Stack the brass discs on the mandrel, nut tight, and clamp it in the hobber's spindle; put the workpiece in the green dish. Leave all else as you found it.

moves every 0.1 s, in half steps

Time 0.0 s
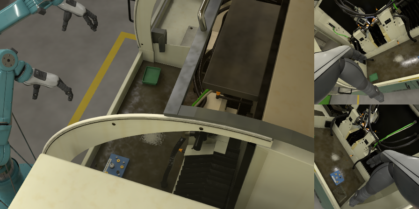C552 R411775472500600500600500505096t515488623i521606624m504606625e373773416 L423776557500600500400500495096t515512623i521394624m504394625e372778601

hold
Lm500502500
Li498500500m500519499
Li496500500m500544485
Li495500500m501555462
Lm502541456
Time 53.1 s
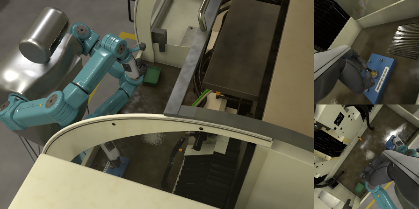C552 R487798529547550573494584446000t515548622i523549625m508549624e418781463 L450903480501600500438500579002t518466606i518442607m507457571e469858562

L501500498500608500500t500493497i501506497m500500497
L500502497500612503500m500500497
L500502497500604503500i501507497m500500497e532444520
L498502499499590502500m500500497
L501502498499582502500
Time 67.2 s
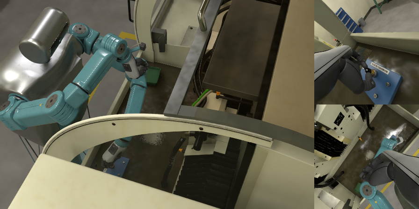C552 R487798530547550573494584446000t515548622i523549625m508549624e418781463 L450904479501600500563499577008t518470606i518438608m506456563e476845566

L500500503499420502500m500502507e516498535
L499500502499418502500m500501507e503520525
L500498500499416502500t500500501m500500505
L502500501500408500500m500499504
L503500500500400500500
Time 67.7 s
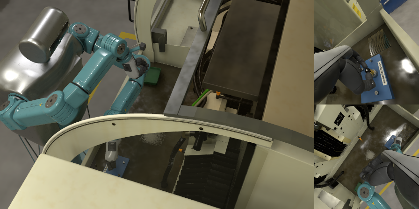C552 R487798530547550573494584446000t515548622i523549625m508549624e418781463 L450904480500600501491499600008t518470606i518437608m507457573e477848571

L503498500498392499500
L500498500498390499500
L499500502500406497500e454528441
L499500502501430498500t500498500i500502500
L500500503501460498500t500495500i501506500
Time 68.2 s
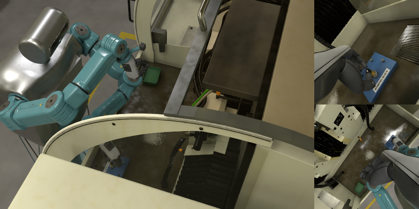C552 R486798529547550573494584446000t515548622i523549625m508549624e418781463 L450903480500600500418500558008t518469607i518437608m507457574e467858559

hold
Li501506500
Lt500502499i500501499
L500502500500518500500t500499498i500503498m500500499
L500502500500542500500t500498498m500500497
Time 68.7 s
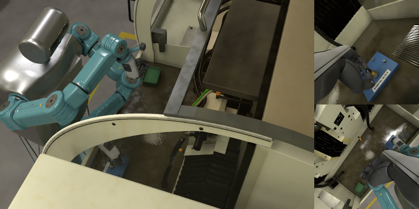C552 R486798529547550573494584446000t515548622i523549625m508549624e418781463 L450903480500600500418501557003t518467606i518442608m507456574e466858558

L501502498500572500500t500497499i500503499e541476545
L500502497502596501500t500497499i501504499m500500497
L500502497502608501500m500500497
L498504499502608501500i501504498e535454540
L498504499499598502500e526444518
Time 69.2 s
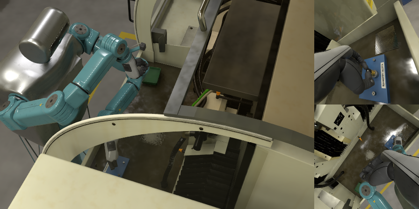C552 R487798530547550573494584446000t515548622i523549625m508549624e418781463 L450903480501600501487499599002t518466606i519442608m507456569e477849570

L500504500499586502500
L501504498500578503500
L501502498502578501500t500496499i501506498m500500498
L498502499500578500500
L497504500499582502500t500495498i501507497m500500497
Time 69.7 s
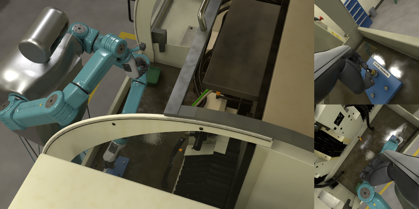C552 R487798529547550573494584446000t515548622i523549625m508549624e418781463 L450903479501600500553499585002t518466606i519442608m507456568e477843567

L497504500502594501500
L496504499502602501500t500494497i501507496m500499498
L494502501500588503500
L496502502502566501500t500495497i501505497m500500499
L497502500500536500500t500498499i500502499m500501500
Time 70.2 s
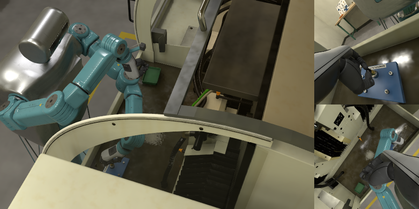C552 R487798529547550573494584446000t515548622i523549625m508549624e418781463 L449903479500600499599501517002t518466606i518443608m507456565e465845549

L497502500500508500500t500501500i500499500m500501501
L499502502501478498500t500502500i500499500
L502502501503452500500t500503501i500498500e539504548
L504502501500422500500t500503501i500497500
L504500501500402500500t500503500i500497500
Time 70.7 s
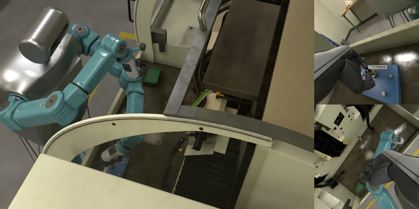C552 R487798529547550573494584446000t515548622i523549625m508549624e418781463 L449904479501600500590499544006t518469607i518440608m507457565e471846557

L502498501499404502500t500501500e547482573
L500498503499414502500
L500500503499420502500t500499500i499498500m500500501e520486539
L499500502499420502500m500500504e507518531
L499500502499418502500m500500506
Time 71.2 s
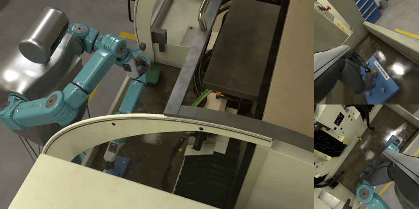C552 R487798529547550573494584446000t515548622i523549625m508549624e418781463 L450904480500600501530499595008t518470606i518437608m507457567e478844570

L502500501500412500500m500500506
L503500500498402499500m500500504
L500500500498394499500m500500503
L500498500498390499500
L502500501500398500500e453532440
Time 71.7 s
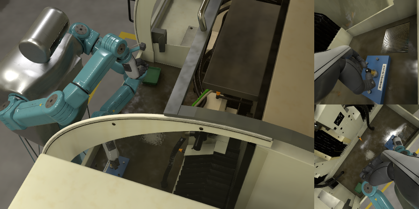C552 R487798529547550573494584446000t515548622i523549625m508549624e418781463 L450903480500600500443500582008t518469606i518436608m507457574e472854565

L499500502501418498500
L499500502502446497500t500495500i501505500
L499500502501476498500
Li501505500
L502502501i501505500
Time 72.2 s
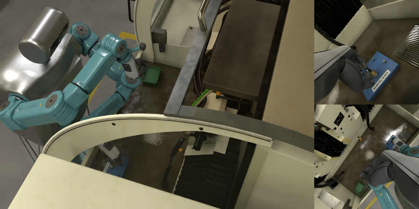C552 R486798529547550573494584446000t515548622i523549625m508549624e418781463 L450903480500600499415500552002t518466607i518440608m507457574e466857557

L501502498501512498500t500501499i500502498
L501502498501534498500t500499498i500503497m500500498
L503502500502560501500i500502498m500500497
L501502498502586501500t500496499i500503500m500500497e546470554
L501502498500604500500t500497499m500500497
